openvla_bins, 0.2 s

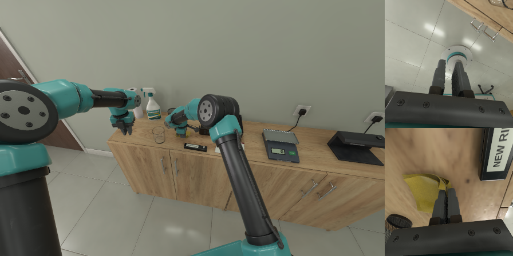R -64 51 980, 2 68 73, -16 72 -67, 3. L -330 17 739, 1 77 64, 100 -7 7, 15. Camera 711, 0 -76 -65

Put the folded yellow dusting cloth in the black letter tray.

128 127 127 128 128 128 0 128 128 128 128 128 128 41
